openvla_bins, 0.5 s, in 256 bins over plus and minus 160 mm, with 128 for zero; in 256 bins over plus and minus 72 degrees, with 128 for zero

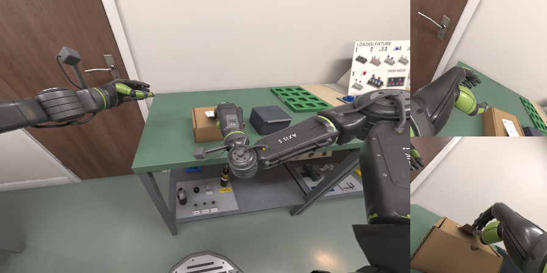R 48 -78 495, -13 -19 97, -3 -98 -19, 0, tips 14 39 123, 24 49 125, 6 51 125, -10 43 56, -22 42 51. L -198 -158 471, 84 -8 54, 48 58 -66, 51, tips 15 -14 124, 21 -80 125, 4 -80 125, -12 -80 121, -27 -82 109. Base. Head -8 41. Camera 1234, 0 -75 -66

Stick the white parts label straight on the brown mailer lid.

128 129 132 108 130 123 0 128 121 130 130 131 129 128 131 129 128 128 128 128 128 128 128 128 128 128 128 128 136 128 128 128 128 128 128 128 128 128 128 128 128 128 128 128 128 128 128 128 128
